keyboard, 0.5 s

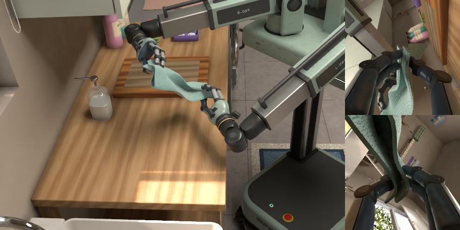R -119 773 1228, 38 0 -93, 59 -77 24, 2, tips 0 -13 146, 12 6 148, -12 6 147. L 34 913 1253, -33 -12 94, -49 87 -7, 8, tips 0 15 147, 12 -8 148, -12 -11 147. Camera 1051, -6 62 78, 100 9 0

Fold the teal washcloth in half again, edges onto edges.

R> a8 f34 w11 i5 l8 x2 L> d18 f5 w14 k2 q1 l8 x8
